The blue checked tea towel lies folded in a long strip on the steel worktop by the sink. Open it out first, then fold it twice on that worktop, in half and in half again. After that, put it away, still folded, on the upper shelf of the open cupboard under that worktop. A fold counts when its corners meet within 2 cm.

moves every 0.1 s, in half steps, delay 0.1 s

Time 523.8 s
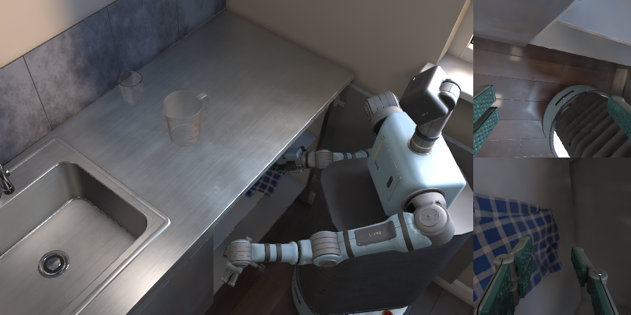C551 R542858534414543528470414541047e651836528 L515858431501594535546468583120e574801412

R495508478464504513500 L511516555518522509500
R495508478464504513500 L511516553518520511500
R495508478464502511500 L513514555520520510500
R495508478464502511500 L512512553520518510500
R495510478462502512500 L512512553520516510500
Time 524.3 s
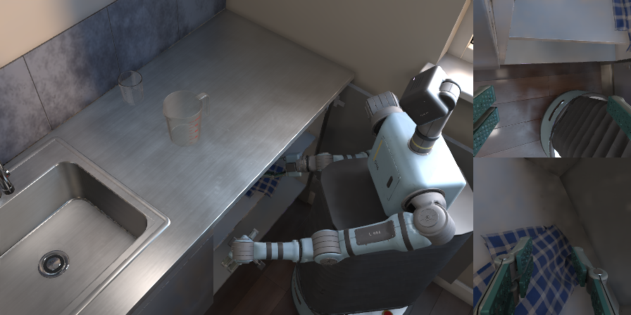C551 R541860529410540519482428568047e652835527 L518862445502586550564460566120e576805416

R497510478462500512500 L514510550520516510500
R497510478463500510500 L514508550518516511500
R497512478463500508500 L513508548519514513500
R498512475463498508500 L513506546519512513500
R498514475463496508500 L512504544518512511500
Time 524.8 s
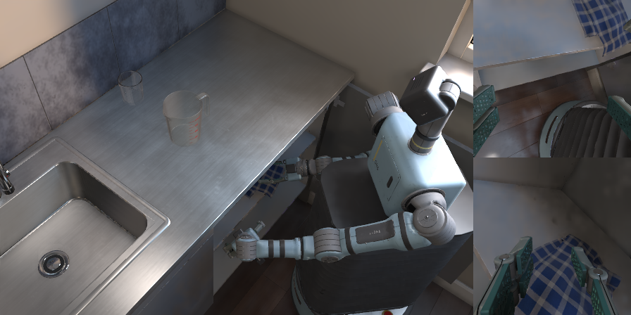C551 R539863523407535508490454588047e652835527 L521865459503577564577458548120e579808419

R498514475463496510500 L514504544518510511500
R499514477463496508500 L513502540516508512500
R501514477461494508500 L512502538516508510500
R504512478463492508500 L510502537516508510500
R504512480463492508500 L511502534514508510500
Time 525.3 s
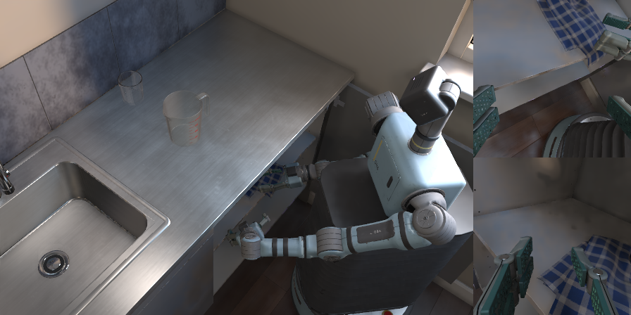C551 R539866516404527494490486599047e652835527 L525866470502567575585460534120e581811422

R507512481463494508500 L510500531514506510500
R508512487463494508500 L509500529513504508500
R510514491462494506500 L508500525511502507500
R510516493461496502500 L505498515506502505500
R510516493462496499500
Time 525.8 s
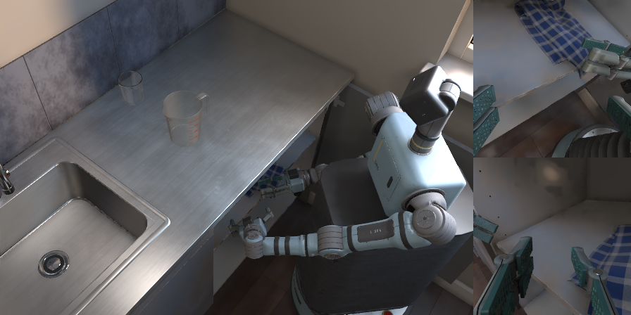C551 R540869511403516482485520597047e651835528 L527867478501558582590464525120e583813424

R511516494462496499500
R511516496461498498500
R513518496461498496500
R513520496463498495500
R511520496462500493500
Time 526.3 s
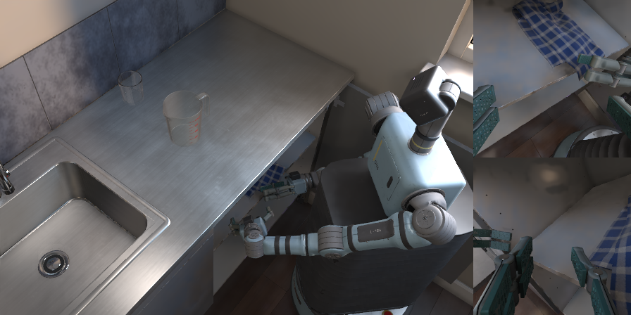C551 R543873510404509475484553583047e650836529 L527866479501557582590464524120e583813425

R511520496462500493500
R511522496462500491500
R511522496463500491500
R512524498463500491500
R513524500463500491500
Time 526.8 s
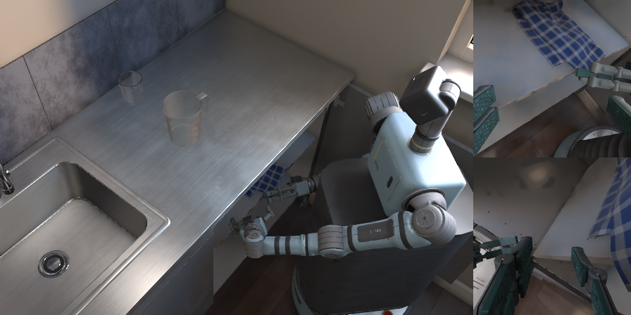C551 R546878509404506473488579560047e648836528 L527866479501557582590464524120e583813425

R513522500463500489500
R511522503465500488500
R512522505463502489500
R511522507463502489500
R510522512463502489500
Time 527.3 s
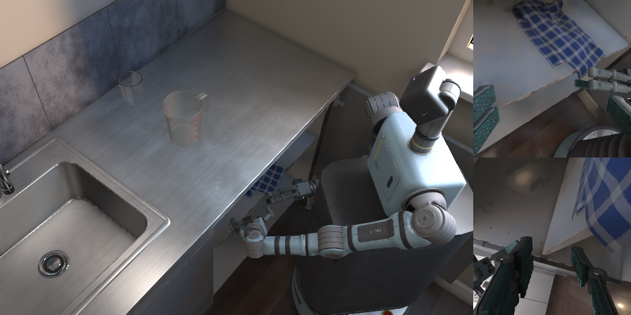C551 R550885509404505471496595530047e645837528 L527866479501557582590464524120e583813425

R508520512465502490500
R507514510474502491500
R505510509483502493500
R502504506492500496500
R501502502497500499500
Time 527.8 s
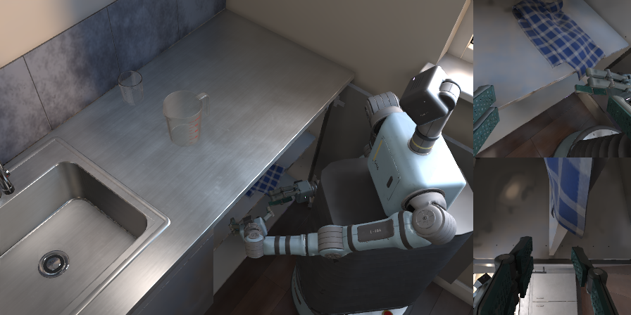C551 R552889512404505472504600503047e643838529 L527866479501557582590464524120e583813425

hold
hold
R502508506500500500503
R504516513
R506514525
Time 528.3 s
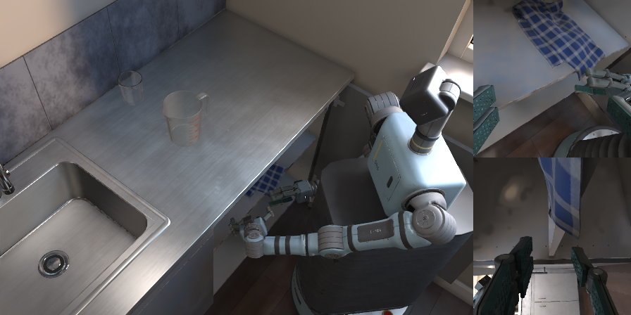C551 R552890512404505471505600502047e642838529 L527866479501557582590464524120e583813425

R506508534
R504502539
R501500535
R500494525
R500490513500500500489
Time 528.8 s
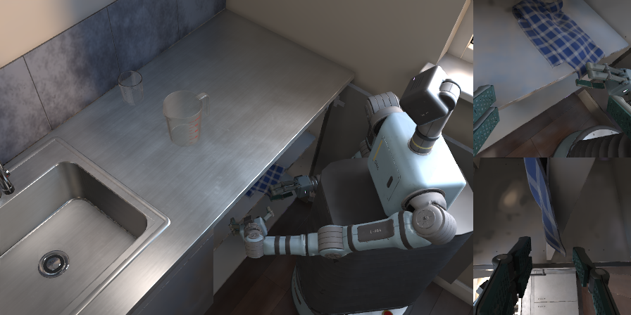C551 R553892521404505471505600502050e640837534 L527866479501557582590464524120e583813425

R501488504
R503488501500502500479
R504488499
R506488498500500500492
R502488499
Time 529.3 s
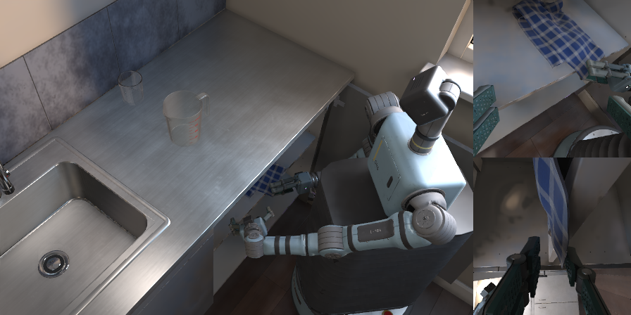C551 R554889522404506472506600502029e643836535 L527866479501557582590464524120e583813424

R500490500501500502489
R497492499
R496494499500500500487
R494498500
R494502502
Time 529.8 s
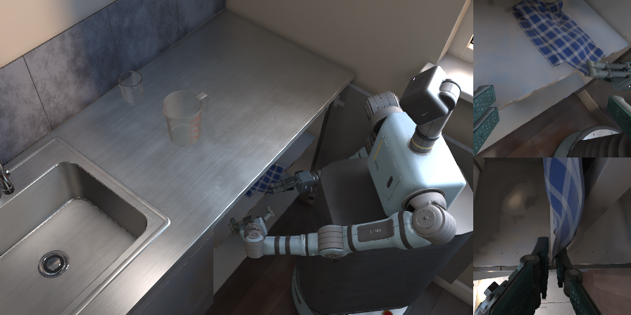C551 R553887522404506472505600502002e645836536 L527866479501557582590464524120e583813424

hold
R498500501
R499498498
hold
R500498500
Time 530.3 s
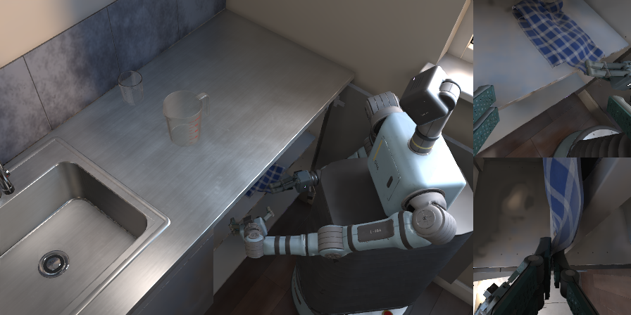C551 R552887522404506472505600502001e644836536 L527866479501557582590464524120e583813425

R500498500
hold
hold
R494480500494512508500
R487462500492526513500
R482450504495530512500
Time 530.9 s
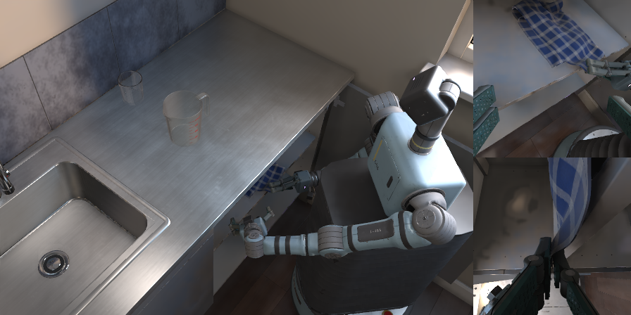C551 R552884522403502477502600499001e645836535 L527866479501557582590464524120e583813425

R480444509501528510500
R475444514503524510500
R472446517501520508500
R469448520498518507500
R468450525498516507500
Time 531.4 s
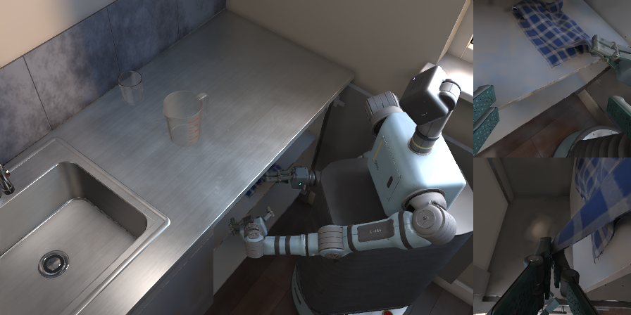C551 R545870526400495498495600500001e649836531 L527866479501557582590464524120e583813424

R469454529498516507500
R468458531498514507500
R475468527498510507500
R483478520497508505500
hold
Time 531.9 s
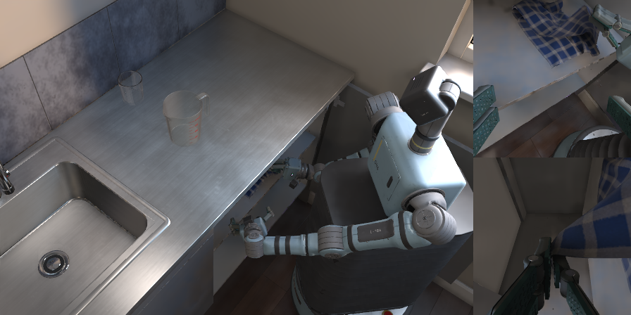C551 R538860533401490508490599498002e647836533 L527866479501557582590464524120e583813424

hold
R500498500
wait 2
R500500500
hold
R491508497501496496500
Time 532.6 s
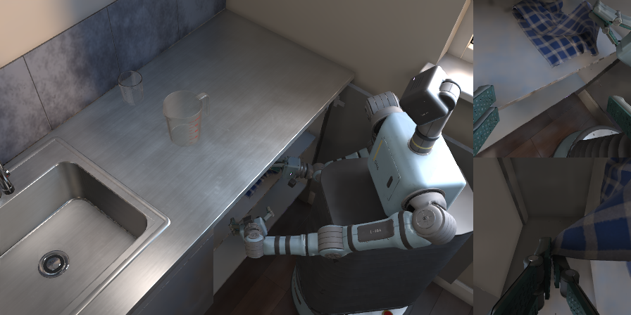C551 R537859533401490510489599498002e646836533 L527866479501557582590464524120e583813425

R476520491502492487500
R469528487503488482500
R472534484502486479500
R477536480501486477500
R482538476500488475500
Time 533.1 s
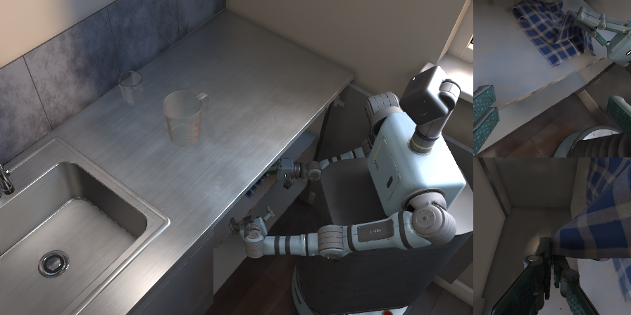C551 R531866530400502502502600499001e642837534 L527866479501557582590464524120e583813425

R486540475500488475500
R492540473502486474500
R498542475502486474500
R505540477500488475500
R510536480501490477500
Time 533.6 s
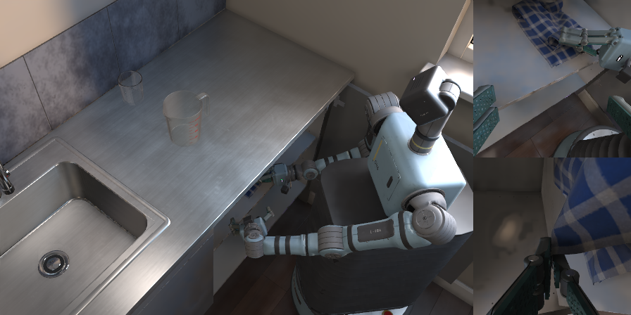C551 R528876524403523492523597502001e639838534 L527866479501557582590464524120e583813425

R514532483502490479500
R515526487501492483500
R513518489500492487500
R508512493501496491500
R503504497501498496500
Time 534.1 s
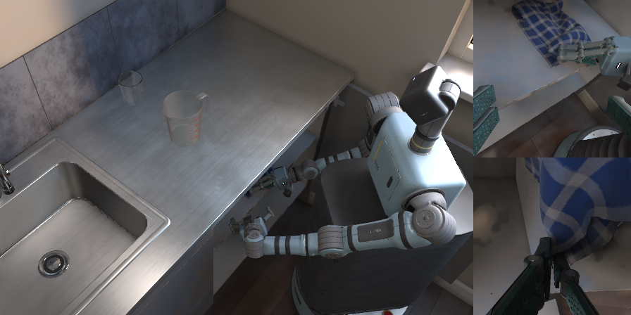C551 R531883520409538485537593505001e639838534 L527866479501557582590464524120e583813425

R500500500
hold
L500500500500500500460
L501498496504494492460
L499494490509488481460
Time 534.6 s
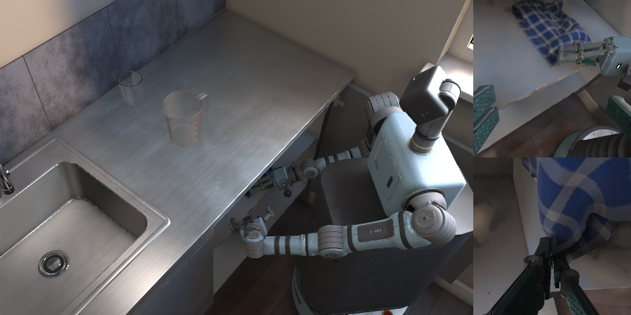C551 R532883520409539485538592505001e639838534 L527866479501557582590463524117e583813425

L500492487512482473460
L499490484514480470460
L499490484516480470471
L499490484514482470500
L499492484514482470500
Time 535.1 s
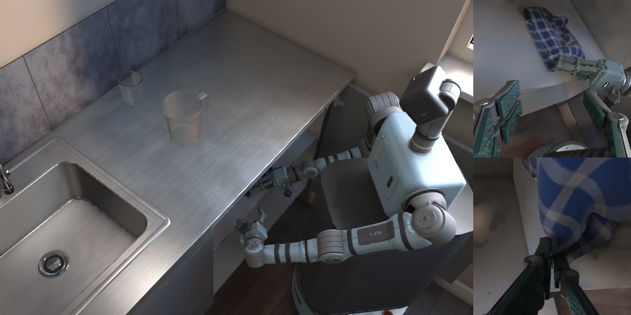C551 R532883520409539485538592505001e639838534 L527864475500547588573439532068e582813421

L500492485514480470500
R497502503501496497500 L500492485514480470500
R489500504503490495500 L502490485514482470500
R483500505502484493500 L502490485515480468500
R482500504501482491500 L499492484514480470500
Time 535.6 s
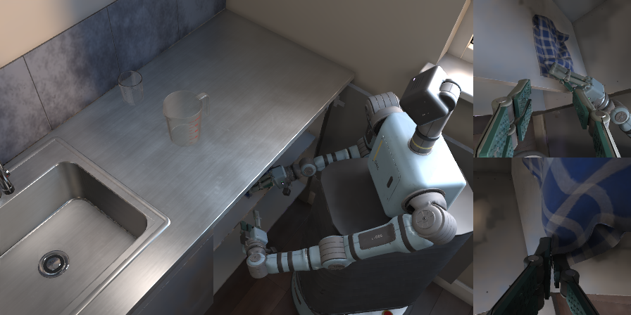C551 R530883521411541481540591508001e638837536 L527862471495536593547419534050e584815417

R483500505503482491500 L499492484514482470500
R483500505503482491500 L500490485514482470500
R483500505503486495500 L500492485516480470500
R489504504501494497500 L499492484514480470500
R490506503 L499490484516480470500
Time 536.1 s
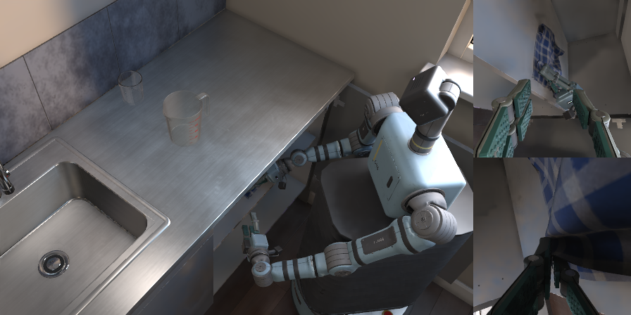C551 R525884522417546470544589516001e630836542 L526860467487527595516406529050e589820414

R490508503 L500490485516480470500
R493506504 L501494489510486480500
L500498494505494490500
hold
hold
